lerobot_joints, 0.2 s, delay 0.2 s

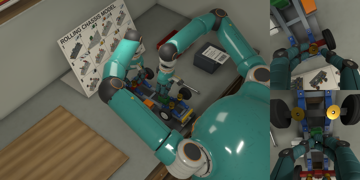R joints 119 54 -73 119 104 -90 -3, 391 -55 107, 0 0 -100, -8 100 0, 0, tips 0 -9 144, 12 5 144, -12 5 144. L joints 132 37 -92 78 -66 84 134, 529 -8 124, 0 0 -100, 36 93 0, 25, tips 0 21 145, 12 -21 147, -12 -20 147. Torso joints 405. Base. Camera -257 808 1315, 46 -49 -74, -73 -68 -1
{"right_j1.pos": 119.1, "right_j2.pos": 53.7, "right_j3.pos": -73.1, "right_j4.pos": 118.8, "right_j5.pos": 104.0, "right_j6.pos": -89.6, "right_j7.pos": -2.6, "right_grip.pos": 0, "right_thumb_x.pos": 0.0, "right_thumb_y.pos": -8.9, "right_thumb_z.pos": 144.4, "right_index_x.pos": 11.5, "right_index_y.pos": 5.0, "right_index_z.pos": 143.6, "right_middle_x.pos": -11.5, "right_middle_y.pos": 4.9, "right_middle_z.pos": 143.7, "left_j1.pos": 132.3, "left_j2.pos": 37.3, "left_j3.pos": -92.5, "left_j4.pos": 77.7, "left_j5.pos": -66.4, "left_j6.pos": 83.8, "left_j7.pos": 134.1, "left_grip.pos": 20, "left_thumb_x.pos": 0.0, "left_thumb_y.pos": 21.4, "left_thumb_z.pos": 145.1, "left_index_x.pos": 11.5, "left_index_y.pos": -20.8, "left_index_z.pos": 147.0, "left_middle_x.pos": -11.5, "left_middle_y.pos": -20.4, "left_middle_z.pos": 146.7, "t1.pos": 405.1, "forward.pos": 0.0, "left.pos": 0.0, "turn_left.pos": 0.0}

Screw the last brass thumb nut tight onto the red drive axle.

{"right_j1.pos": 118.5, "right_j2.pos": 53.4, "right_j3.pos": -73.5, "right_j4.pos": 118.9, "right_j5.pos": 103.4, "right_j6.pos": -88.9, "right_j7.pos": -2.6, "right_grip.pos": 0, "right_thumb_x.pos": 0.0, "right_thumb_y.pos": -8.7, "right_thumb_z.pos": 144.9, "right_index_x.pos": 11.5, "right_index_y.pos": 8.4, "right_index_z.pos": 145.3, "right_middle_x.pos": -11.5, "right_middle_y.pos": 8.4, "right_middle_z.pos": 145.4, "left_j1.pos": 131.7, "left_j2.pos": 37.3, "left_j3.pos": -92.6, "left_j4.pos": 77.9, "left_j5.pos": -66.5, "left_j6.pos": 83.1, "left_j7.pos": 134.8, "left_grip.pos": 20, "left_thumb_x.pos": 0.0, "left_thumb_y.pos": 21.0, "left_thumb_z.pos": 145.1, "left_index_x.pos": 11.5, "left_index_y.pos": -20.9, "left_index_z.pos": 147.0, "left_middle_x.pos": -11.5, "left_middle_y.pos": -19.9, "left_middle_z.pos": 146.6, "t1.pos": 404.6, "forward.pos": 0.0, "left.pos": -0.2, "turn_left.pos": 0.0}
